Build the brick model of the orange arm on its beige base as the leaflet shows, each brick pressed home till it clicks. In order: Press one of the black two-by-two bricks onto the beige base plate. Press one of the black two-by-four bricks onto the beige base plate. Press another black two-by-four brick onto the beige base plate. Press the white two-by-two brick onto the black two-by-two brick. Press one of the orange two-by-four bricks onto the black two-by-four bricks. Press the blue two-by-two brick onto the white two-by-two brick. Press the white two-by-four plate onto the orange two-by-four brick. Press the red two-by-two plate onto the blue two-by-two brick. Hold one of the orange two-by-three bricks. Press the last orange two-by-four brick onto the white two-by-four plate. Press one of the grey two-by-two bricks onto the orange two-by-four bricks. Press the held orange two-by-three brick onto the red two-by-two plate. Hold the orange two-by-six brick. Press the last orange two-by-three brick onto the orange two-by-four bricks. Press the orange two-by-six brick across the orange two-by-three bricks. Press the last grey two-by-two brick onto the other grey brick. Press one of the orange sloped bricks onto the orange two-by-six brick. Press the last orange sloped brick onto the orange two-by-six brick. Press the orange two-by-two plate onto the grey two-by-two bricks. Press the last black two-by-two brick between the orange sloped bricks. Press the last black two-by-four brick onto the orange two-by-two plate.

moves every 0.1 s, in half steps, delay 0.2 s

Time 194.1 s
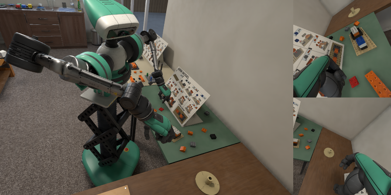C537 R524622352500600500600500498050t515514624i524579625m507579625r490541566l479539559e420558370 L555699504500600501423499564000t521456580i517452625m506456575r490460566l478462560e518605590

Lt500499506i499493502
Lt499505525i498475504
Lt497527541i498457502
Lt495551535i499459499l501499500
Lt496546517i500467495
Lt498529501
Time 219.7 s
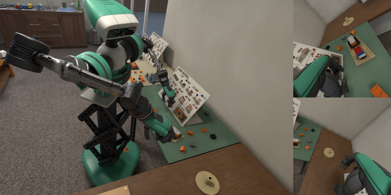C537 R524622352500600500600500498050t515514624i524579625m507579625r490541566l479539559e420558370 L560693493500600501433499574055t516489624i519411628m504427621r490460566l478461560e514624588

Lt500508498m501486499
Lt500503499
Lm501498500
hold
L498500502t500493501i500503501m500504500
L495502515t500487501i500508501m500510500
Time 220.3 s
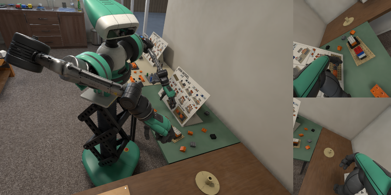C537 R524622352500600500600500498050t515514624i524579625m507579625r490541566l479539559e420558370 L560693493500600501433499574096t515512623i524394624m506394625r490460566l479461560e514624588

L493504532502498498500t500484501i500511501m500513500
L486506548t500487500i500512500m500513500
L478506558503500497500t500487500i500511499m500512500e533352491
L473510573503500497500t500493500i500511500m500512500
L474512589503498495500i500501500m500502500
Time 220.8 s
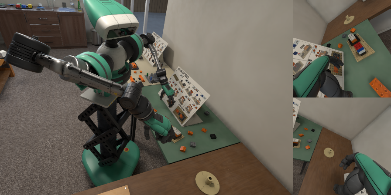C537 R524622352500600500600500498050t515514624i524579625m507579625r490541566l479539559e420558370 L557694503502600503433499574066t515492624i524411625m506411625r490460566l479461560e519601589

L469512595505496495500t500489500i500503501m500503500r500500499l500500499
L465510593505496497500t500499500i500503500m500502500r501500500l500500499
L465510595505498497500t500499500m500505500r500500501l501500500
L468508597505498495500i500504499r500500501
L466508597505498495500t500494500i500502500r499500500
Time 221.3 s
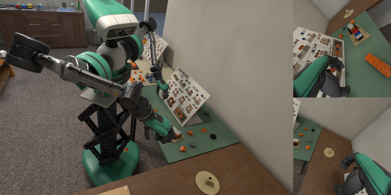C537 R524622352500600500600500498050t515514624i524579625m507579625r490541566l479539559e420558370 L549697528507600506431500573052t515485624i524418626m506419625r490460566l479461559e509581589

L464508600505498497500t501484498i499507500m500506499r500500497l500500498
L468510597505498497500t500502500i500501500m500501500r500499500l499500500
L475510595507498496500r500500501l500500501
L482512596507498496500m500497501l500500501
L490512596506498499500
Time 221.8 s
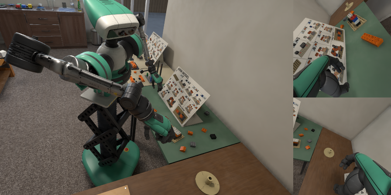C537 R524622352500600500600500498050t515514624i524579625m507579625r490541566l479539559e420558369 L542699554511599511430500571046t515482624i523421625m506422625r490460566l478461559e482581594

L504512587504500499500t500501500
L521512577506500499500
L535510566
L545508556504500501500
L555508546e533526511
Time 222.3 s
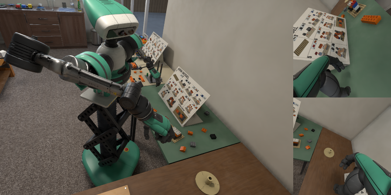C537 R524622352500600500600500498050t515514624i524579625m507579625r490541566l479539559e420558370 L544703577512598516429498571051t515486624i524420625m506421626r490460566l478461560e464595594

L561506538
L564504529
L563502525
L562502522
L559502518
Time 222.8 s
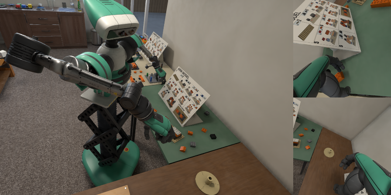C537 R524622352500600500600500498050t515514624i524579625m507579625r490541566l479539559e420559370 L560704586512598517429497571051t515486624i524420625m506421626r490460566l478461560e475602597

L552504513e542518503
L541508508
L529510504
L520512500
L512508497502500500500
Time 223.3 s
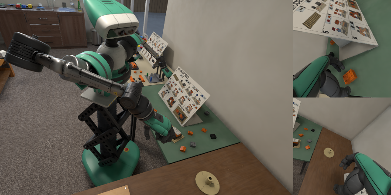C537 R524622352500600500600500498050t515514624i524579625m507579625r490541566l479539559e420558369 L572706589512598517429497571051t515486624i524420625m506421626r490460566l478461560e486606598

L505506495
L501504496
hold
hold
hold
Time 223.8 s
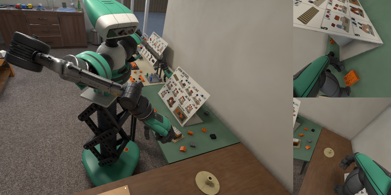C537 R524622352500600500600500498050t515514624i524579625m507579625r490541566l479539559e420558369 L574708589512598517429496571051t515486624i524420625m506421626r490460566l478461560e488607598

hold
L500502500
L500506500
L500510500
L500510502
L500510502
L498510502
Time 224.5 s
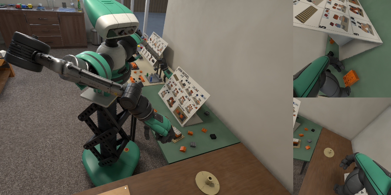C537 R524622352500600500600500498050t515514624i524579625m507579625r490541566l479539559e420558369 L574709589512598517429496571051t515486624i524420625m506421626r490460566l478461560e489608597

L500510500
L500512500
L500510500
L498510502500500498500
L498510502
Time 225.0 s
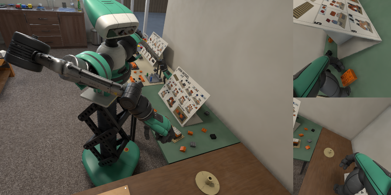C537 R524622352500600500600500498050t515514624i524579625m507579625r490541566l479539559e420558369 L574713589512598518429496571051t515486624i524420625m506421626r490460566l478461560e491609597

L498512502
L500510500
L500504500
hold
hold
